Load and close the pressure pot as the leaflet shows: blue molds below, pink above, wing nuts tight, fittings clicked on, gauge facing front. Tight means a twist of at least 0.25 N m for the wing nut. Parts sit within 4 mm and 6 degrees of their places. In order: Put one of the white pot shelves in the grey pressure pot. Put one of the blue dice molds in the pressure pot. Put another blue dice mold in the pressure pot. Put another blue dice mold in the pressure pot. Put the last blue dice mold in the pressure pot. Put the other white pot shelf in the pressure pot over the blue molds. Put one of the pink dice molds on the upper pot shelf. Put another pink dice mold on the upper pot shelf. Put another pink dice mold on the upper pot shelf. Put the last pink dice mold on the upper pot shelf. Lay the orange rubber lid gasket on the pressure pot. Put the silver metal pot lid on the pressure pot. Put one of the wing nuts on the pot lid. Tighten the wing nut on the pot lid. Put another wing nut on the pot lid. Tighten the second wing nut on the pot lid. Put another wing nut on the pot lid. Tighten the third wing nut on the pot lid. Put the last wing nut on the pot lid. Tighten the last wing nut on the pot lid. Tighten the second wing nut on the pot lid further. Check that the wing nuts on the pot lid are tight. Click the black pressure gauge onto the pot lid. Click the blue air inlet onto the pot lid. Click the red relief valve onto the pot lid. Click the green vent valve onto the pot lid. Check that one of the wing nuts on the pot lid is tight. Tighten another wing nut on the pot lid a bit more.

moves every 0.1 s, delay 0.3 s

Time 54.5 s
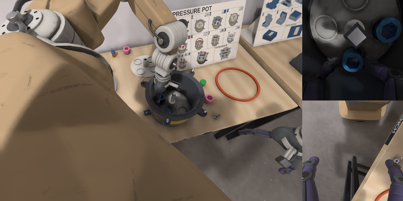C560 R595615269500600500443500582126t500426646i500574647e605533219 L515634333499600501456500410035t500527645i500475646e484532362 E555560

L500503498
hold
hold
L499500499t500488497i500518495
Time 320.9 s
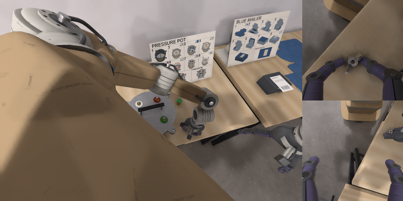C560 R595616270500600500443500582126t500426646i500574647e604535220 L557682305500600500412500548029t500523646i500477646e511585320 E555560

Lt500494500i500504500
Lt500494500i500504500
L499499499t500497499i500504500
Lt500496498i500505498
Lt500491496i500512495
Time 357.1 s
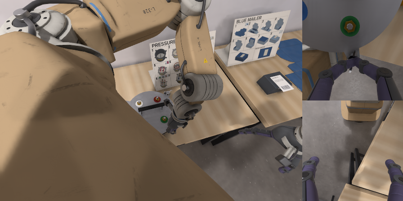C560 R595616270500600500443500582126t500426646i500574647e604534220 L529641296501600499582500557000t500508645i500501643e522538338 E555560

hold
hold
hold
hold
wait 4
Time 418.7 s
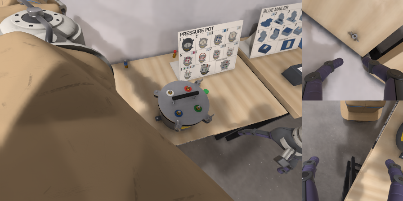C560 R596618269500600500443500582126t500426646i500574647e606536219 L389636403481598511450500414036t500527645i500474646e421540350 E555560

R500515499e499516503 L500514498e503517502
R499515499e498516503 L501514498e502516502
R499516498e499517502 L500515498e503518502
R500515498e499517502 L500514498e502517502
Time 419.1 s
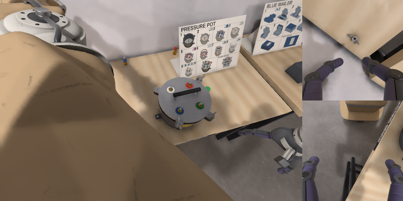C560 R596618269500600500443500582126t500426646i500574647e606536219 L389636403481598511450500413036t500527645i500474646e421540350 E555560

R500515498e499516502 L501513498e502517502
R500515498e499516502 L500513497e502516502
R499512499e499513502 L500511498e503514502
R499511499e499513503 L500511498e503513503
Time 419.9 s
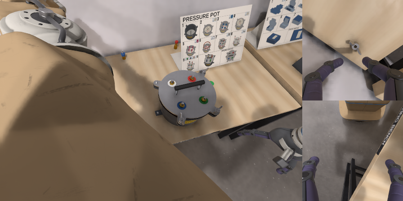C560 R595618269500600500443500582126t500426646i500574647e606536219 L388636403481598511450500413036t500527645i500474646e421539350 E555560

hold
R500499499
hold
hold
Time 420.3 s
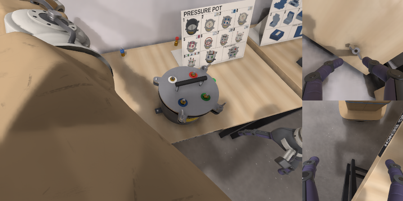C560 R595616268500600500443500582126t500426646i500574647e606534219 L388634403481598511450500413036t500527645i500474646e420536349 E555560

L500503497
L499507496
L499510495
L498511495
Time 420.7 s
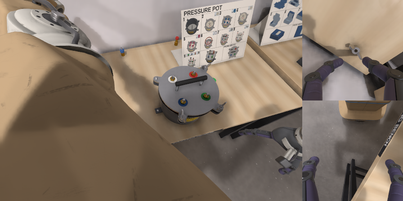C560 R595616269500600500443500582126t500426646i500574647e605534219 L388634403481598511450500414036t500527645i500474646e420536350 E555560

L498510495
L499508496
L500506497
L500504498
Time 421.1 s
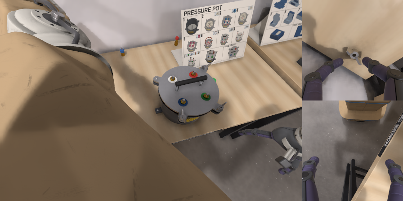C560 R595616269500600500443500582126t500426646i500574647e605534219 L387639401481598511450500414036t500527645i500474646e421538350 E555560

L501504499
L500503499
L500501499
Li500501500
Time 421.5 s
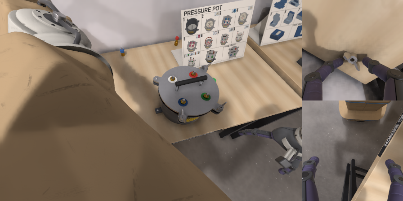C560 R595616269500600500443500582126t500426646i500574647e605534219 L387643401481598511450500413036t500527645i500474646e422540351 E555560

Lt500497500i500506499
Lt500493499i500511498
Lt500490498i500515496
Lt500488497i500516495
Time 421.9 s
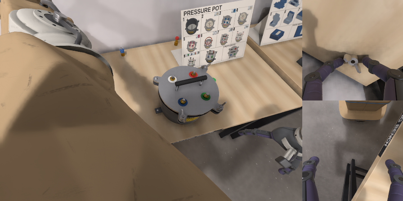C560 R595616269500600500443500582126t500426646i500574647e605534219 L387644401481598511450500413036t500527645i500474646e423541352 E555560

L501499499t500489497i500514496
Lt500490497
Lt500490497i500511496
Lt500490497i500512495
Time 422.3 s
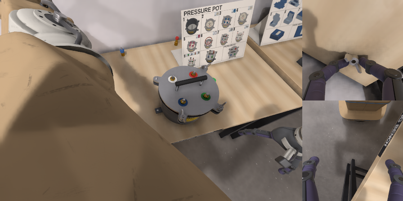C560 R595616269500600500443500582126t500426646i500574647e605534219 L387644401481598511450500413016t500519644i500487643e423541352 E555560

Li500513495
Lt500490497
hold
hold
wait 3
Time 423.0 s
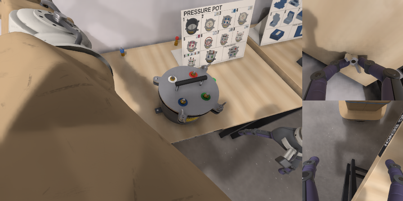C560 R595616269500600500443500582126t500426646i500574647e605534219 L387644401481598511450500413014t500518644i500487644e423541352 E555560

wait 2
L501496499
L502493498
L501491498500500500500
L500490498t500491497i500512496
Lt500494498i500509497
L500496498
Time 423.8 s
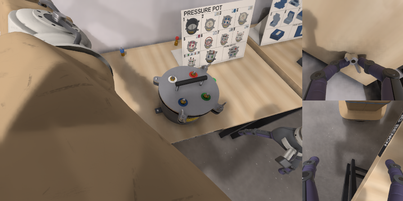C560 R595616269500600500443500582126t500426646i500574647e605534219 L387642401481598511450500414013t500517645i500487644e422540351 E555560

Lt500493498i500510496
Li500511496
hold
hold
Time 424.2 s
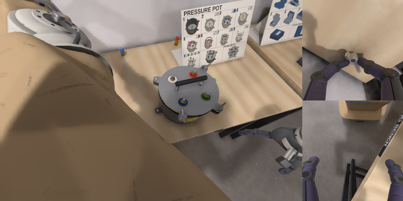C560 R595616269500600500443500582126t500426646i500574647e605534219 L387641401481598511450500414014t500517645i500487645e422539351 E555560

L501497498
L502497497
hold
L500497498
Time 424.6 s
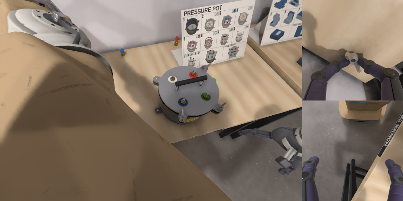C560 R595616269500600500443500582126t500426646i500574647e605534219 L387641401481598511450500414014t500517645i500487645e422539350 E555560

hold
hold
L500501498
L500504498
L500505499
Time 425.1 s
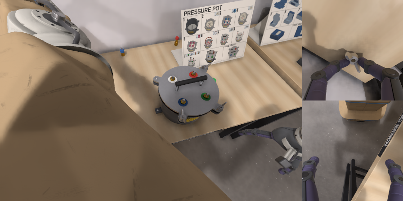C560 R595616269500600500443500582126t500426646i500574647e605534219 L388641401482598511450500414014t500517645i500487645e421538350 E555560

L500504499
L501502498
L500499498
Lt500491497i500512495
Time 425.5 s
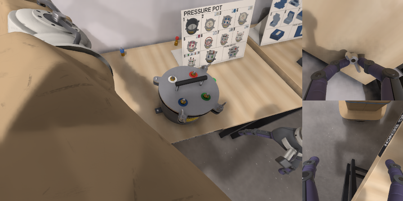C560 R595616269500600500443500582126t500426646i500574647e605534219 L387643401481598511450500414014t500517645i500487645e423540351 E555560

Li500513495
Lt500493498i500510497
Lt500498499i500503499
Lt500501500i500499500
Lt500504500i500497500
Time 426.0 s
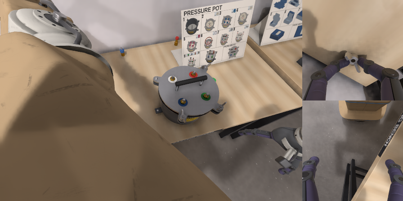C560 R595616269500600500443500582126t500426646i500574647e605534219 L388644401481598511450500414015t500518645i500486645e423541351 E555560

Lt500505500i500495500
Lt500508501i500491501
Lt500508501i500492501
Lt500508501i500494501
hold
Lt500504501
Lt500500501
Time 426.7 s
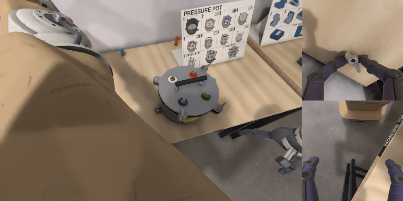C560 R595616269500600500443500582126t500426646i500574647e605534219 L388644401481598511450500414031t500525646i500477646e423541351 E555560

Lt500497499i500504499
Lt500493498i500510497
Lt500498500i500499501
L501498497t500500501
L503498496
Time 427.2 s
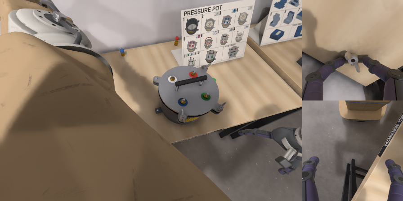C560 R595616269500600500443500582126t500426646i500574647e605534219 L388644401481598510450500414029t500525645i500480645e423541351 E555560

Lt500502501i500495501
hold
Li500496500
hold
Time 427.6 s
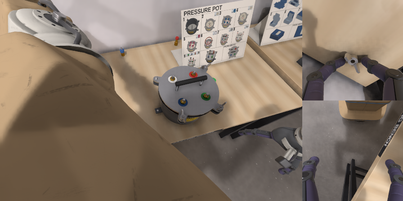C560 R595616269500600500443500582126t500426646i500574647e605534219 L388643400481598511450500414031t500525646i500477646e422540351 E555560

Lt500495500i500503500
hold
Lt500495500
Lt500495500i500504500
Lt500495500i500504500
Lt500494500i500504500
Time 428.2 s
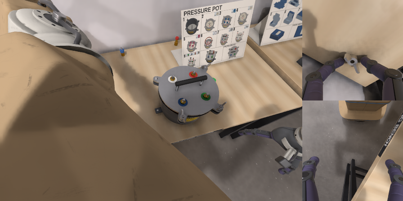C560 R595616269500600500443500582126t500426646i500574647e605534219 L388643400481598510450500414029t500522646i500477646e422540351 E555560

Lt500494500i500504500
Lt500494500i500504500
Lt500494499i500505500
Lt500496498i500504498
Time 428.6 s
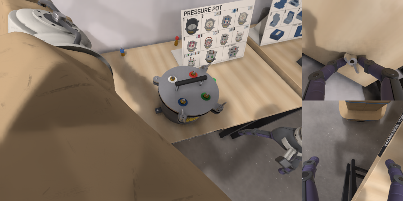C560 R595616269500600500443500582126t500426646i500574647e605534219 L388643400481598510450499414019t500517646i500482646e422540351 E555560

Lt500493497i500510496
Lt500490496i500515494
Lt500490496i500514495
Lt500489496
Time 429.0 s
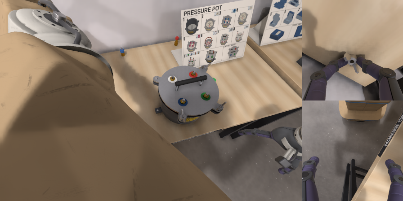C560 R595616269500600500443500582126t500426646i500574647e605534220 L388643400481598510450499414015t500515647i500483647e422540351 E555560

R499496498 L501497499
R500492498e499493501 L501492499e501494501
R500486498e498487502 L500486499t500492497i500512496e502488501
R500481498e498482502 L500480498t500495498i500508497e502483501
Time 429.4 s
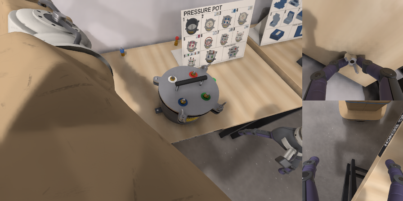C560 R595616269500600500443500582126t500426646i500574647e605534219 L388643400481598510450499414014t500515646i500484646e423540351 E555560

R499477498e498479502 L501476498t500496499i500506498e501479501
R499473499e498477502 L501472498e500476500
R500476499e498479502 L500474498t500495498e500480500
R500481498e498482502 L500479498e501484500
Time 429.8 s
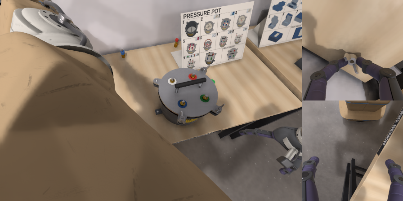C560 R596615269500600500443500582126t500426646i500574647e606533219 L388643400481598511450500414014t500514646i500484646e423539351 E555560

R500481498e498482502 L500480499e502484501
R499480499e498481503 L500480499e502485502
R499482499e498483503 L500482498e502486501
R499483498e498484502 L500481498e501486501
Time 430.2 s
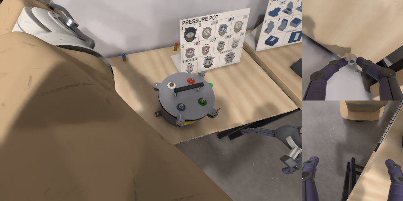C560 R596613269500600500443500582126t500426646i500574647e606531219 L389641400482598511450500414015t500515646i500483646e423536351 E555560

R500483498e498485502 L500482498e501487501
R500483498e498485502 L500483498e502488501
R500483498e498483503 L500482498e502487501
R500480498e498480503 L500479498e502483501
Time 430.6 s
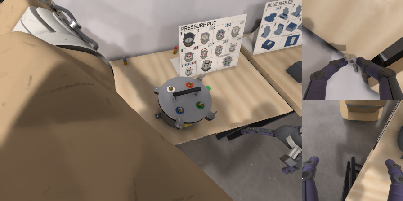C560 R596613269500600500443500582126t500426646i500574647e606531219 L389641401481598511450500414015t500514646i500483646e423536351 E555560

R499476499e498477503 L500475498e502480501
R499476499e498477503 L500475498e502480501
R500476498e498477502 L500474498e502479501
R500477498e498478502 L500476498e502480501
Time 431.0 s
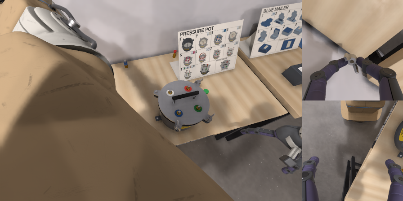C560 R596614269500600500443500582126t500426646i500574647e606532219 L389642401481598511450500414015t500514646i500483646e423536351 E555560

R500479498e498480502 L499479498e502484501
R499481498e498482503 L500481498e502486501
R499479498e498481503 L500478499e501483501
R500479499e498480503 L500477499e501483501
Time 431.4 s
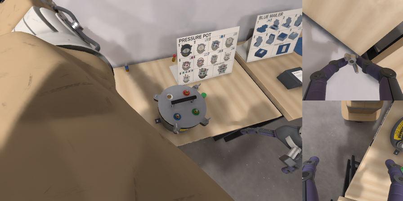C560 R596613269500600500443500582126t500426646i500574647e606531219 L389641401481598511450500414015t500514646i500483646e423536352 E555560

R500483498e498483503 L500482497e502486501
R499483498e498483503 L500483498e503487502
R499486498e498485503 L499486498e504490502
R500491498e498489503 L500491498
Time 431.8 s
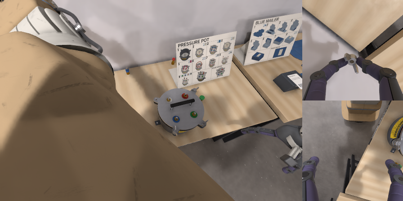C560 R596613269500600500443500582126t500426646i500574647e606532219 L389641401481598511450500414015t500514646i500483646e423537352 E555560

Re499496502
L500497498
hold
hold
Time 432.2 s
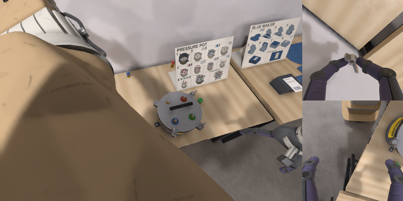C560 R597616269500600500443500582126t500426646i500574647e606534219 L389644401481598510450500414015t500514646i500483646e425540352 E555560

L500498497
L502498497
L506498497500501500500
L513498495500502500500
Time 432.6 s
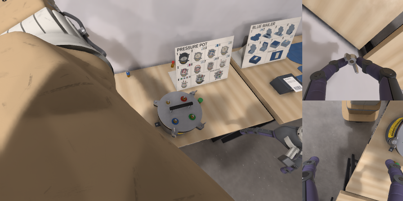C560 R597615269500600500443500582126t500426646i500574647e606533219 L389643401481598511450500414015t500514646i500483646e424538352 E555560

L520498494500503500500
L527498492499504501500
L535499490499506501500
L541498489499507501500
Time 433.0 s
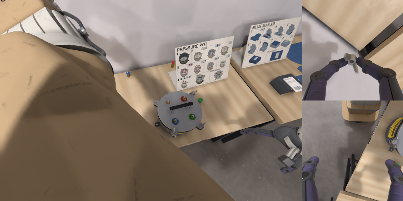C560 R597615269500600500443500582126t500426646i500574647e606533219 L394643400482598511448500415015t500514646i500483646e424535352 E555560

L545497489498507500500
L546497489498507500500t500496498i500507497
L546498488499508500500
L547499485499509500500t500496499
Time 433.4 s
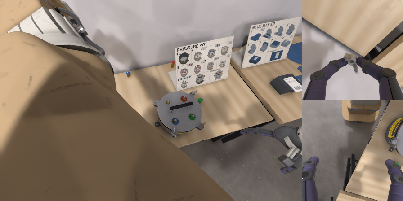C560 R597615269500600500443500582126t500426646i500574647e606533219 L410643397481598511441498420015t500514646i500483646e424531352 E555560

L544500482499508499500i500507498
L543501479500509499500
L543501477500510499500t500495498
L542500477500510498500
